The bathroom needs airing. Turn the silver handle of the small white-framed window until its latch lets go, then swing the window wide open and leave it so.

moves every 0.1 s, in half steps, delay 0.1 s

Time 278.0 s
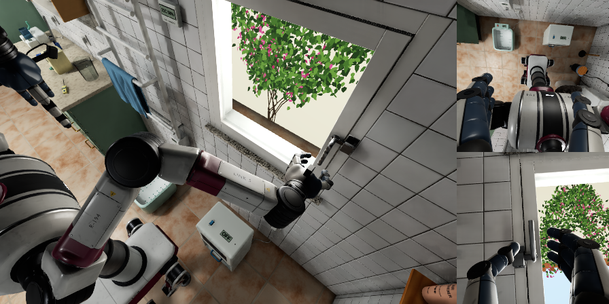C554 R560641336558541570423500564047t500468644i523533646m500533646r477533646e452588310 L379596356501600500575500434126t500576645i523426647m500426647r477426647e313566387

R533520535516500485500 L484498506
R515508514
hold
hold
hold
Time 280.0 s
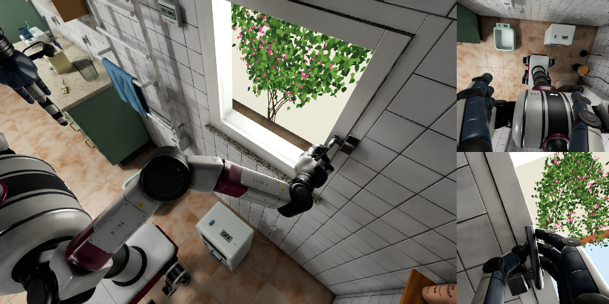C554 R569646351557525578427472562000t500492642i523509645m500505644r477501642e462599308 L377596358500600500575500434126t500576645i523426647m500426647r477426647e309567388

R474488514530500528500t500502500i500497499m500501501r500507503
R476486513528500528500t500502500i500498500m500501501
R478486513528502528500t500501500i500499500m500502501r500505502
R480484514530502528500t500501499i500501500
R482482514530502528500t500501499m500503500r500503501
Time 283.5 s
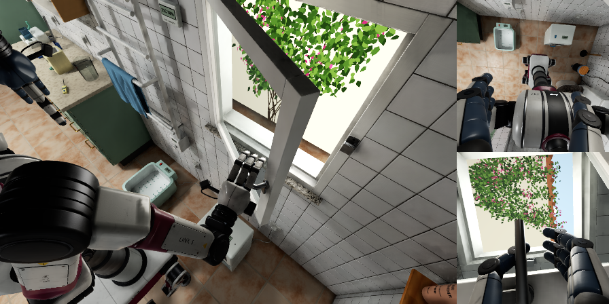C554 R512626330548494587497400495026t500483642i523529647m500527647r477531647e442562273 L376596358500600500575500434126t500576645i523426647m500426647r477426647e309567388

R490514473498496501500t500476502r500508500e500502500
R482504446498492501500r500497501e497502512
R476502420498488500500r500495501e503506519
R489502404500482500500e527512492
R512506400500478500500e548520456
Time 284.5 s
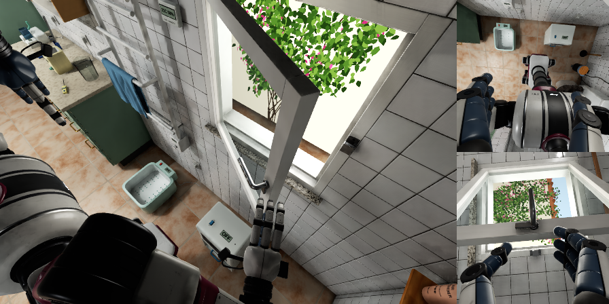C554 R521632296520497598499400497070t500455645i523542647m500543647r477543647e459572260 L376596358500600500575500434126t500576645i523426647m500426647r477426647e309567388

R598520502496476501500e572584476
R593518525498478501500e563584470
R585516541498480500500e558586483
R571514555498482500500e552586507
R555518569498484500500
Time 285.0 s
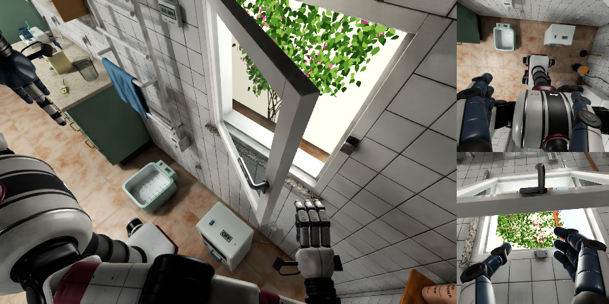C554 R544637300497500600500400500070t500455645i523542647m500543647r477543647e477594253 L376596357500600500575500434126t500576645i523426647m500426647r477426647e309567388

R530518578498484500500
R503516581498486500500
R480514573498486500500
R465512559500488500500
R456512538500490500500
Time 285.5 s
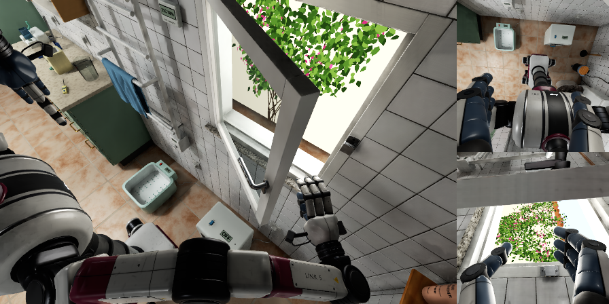C554 R547641318482503598499400503070t500455645i523542647m500543647r477543647e484609263 L376596358500600500575500434126t500576645i523426647m500426647r477426647e309567388

R452508521500492500500
R450506502500492500500e486466499
R449502491500490500500e487468486
R445500480502490500500e486468474
R437500472502488500500e484466457
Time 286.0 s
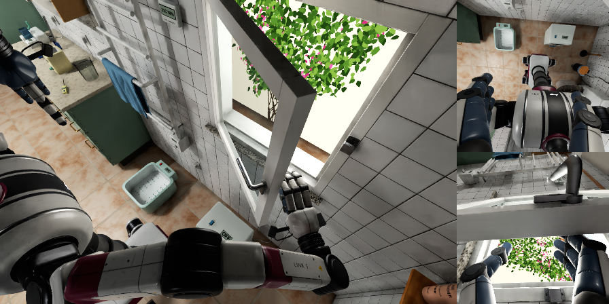C554 R534643321475502597499400502070t500455645i523543647m500543647r477543647e481601265 L376596358500600500575500434126t500576645i523426647m500426647r477426647e309567388

R426500467502486500500e481466442
R410502463504480501500e481470436
R398504464504474501500e479474441
R388504468504470501500e479472462
R384504476504470501500e478470482
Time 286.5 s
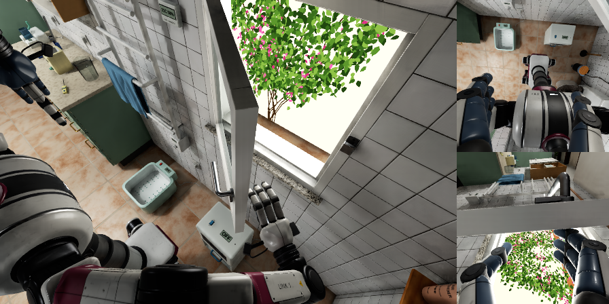C554 R511643312460499592500400499070t500455645i523543647m500543647r477543647e476593251 L376596358500600500575500434126t500576645i523426647m500426647r477426647e309567388

R384502484503470503500e478470497
R383504490501470502500e479472503
R383506492501470502500
R382506494503470503500
R385506500503472503500
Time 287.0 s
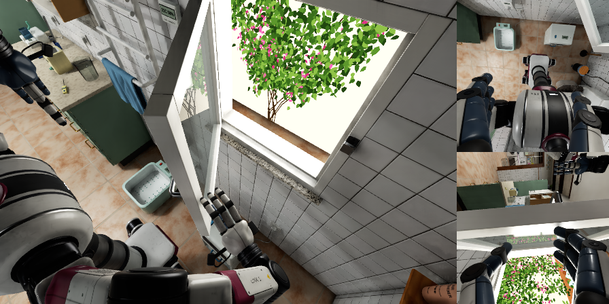C554 R481644308439495579503400496070t500455645i523543647m500543647r477543647e470585249 L376596358500600500575500434126t500576645i523426647m500426647r477426647e309567388

R387506507503472503500
R386506511501472502500e489484518
R385506517501472502500e491486520
R385506523501472502500
R392508527501474502500
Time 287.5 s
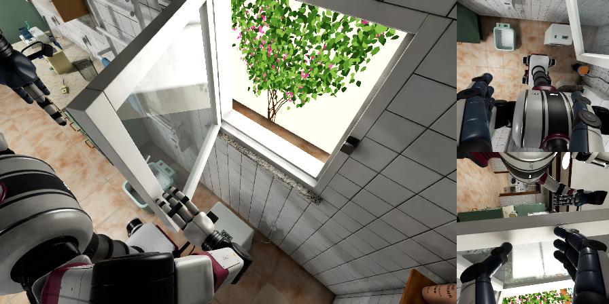C554 R450646310423491563507400494070t500455645i523543647m500543647r477543647e467580253 L376596358500600500575500434126t500576645i523426647m500426647r477426647e309567388

R405510526501476502500e499496555
R418508523501480502500e497498555
R432506518501482502500
R447504514500486500500
R462504511500490500500
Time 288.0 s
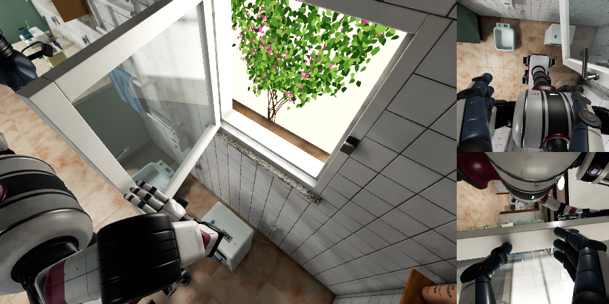C554 R428647316412488547511401494070t500455645i523543647m500543647r477543647e466580264 L376596358500600500575500434126t500576645i523426647m500426647r477426647e309568388

R475504508
R489502503500498500500
hold
hold
hold
R519498490t500496500i500504500m500504500r500504500
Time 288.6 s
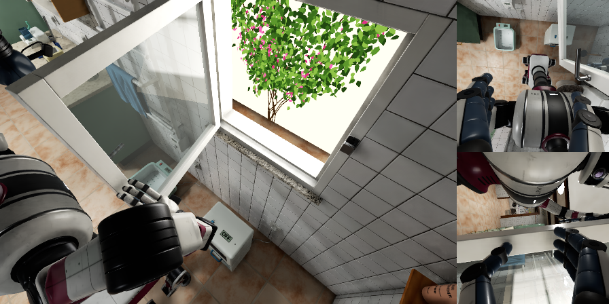C554 R424648317411488544511401494070t500455645i523543647m500543647r477543647e466580268 L376596358500600500575500434126t500576645i523426647m500426647r477426647e309568388

R540498479t500487500i500512500m500513500r500512500
R562498466t500481500i500520500m500520500r500519500
R572500458i500516500m500516500
R565502460t500489500
R550502471
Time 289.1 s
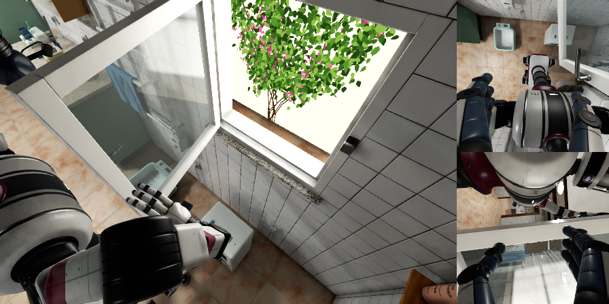C554 R435647311411488544510401494102t500441645i523560647m500560647r477560647e467580263 L376596358500600500575500434126t500576645i523426647m500426647r477426647e309568388

R529500484
hold
R500500500
hold
hold
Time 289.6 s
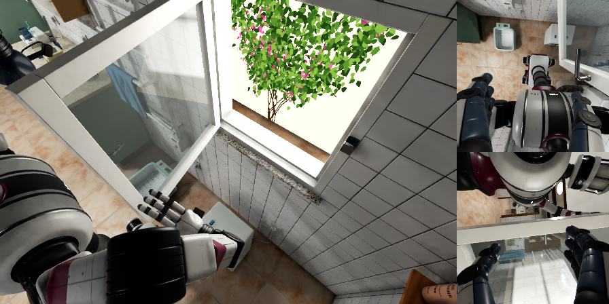C554 R442647307411488544511401494110t500435645i523562647m500563647r477562647e468582261 L376596358500600500575500434126t500576645i523426647m500426647r477426647e309568388

hold
hold
hold
hold
hold
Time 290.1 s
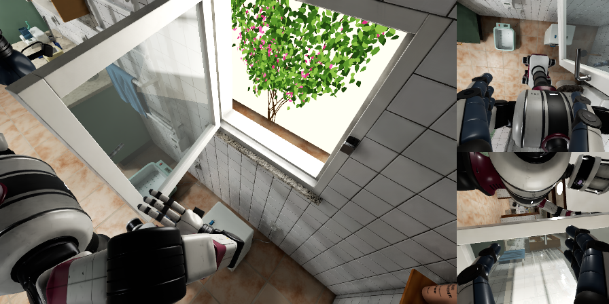C554 R442647307411488544511401494110t500435645i523562647m500563647r477562647e468582261 L376596358500600500575500434126t500576645i523426647m500426647r477426647e309568388

hold
hold
hold
hold
hold
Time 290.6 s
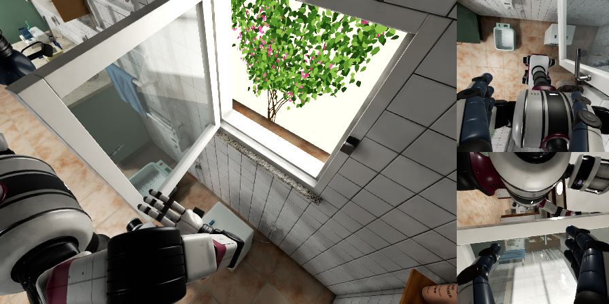C554 R442647307411488544511401494110t500435645i523562647m500563647r477562647e468582261 L376596358500600500575500434126t500576645i523426647m500426647r477426647e309568388

done
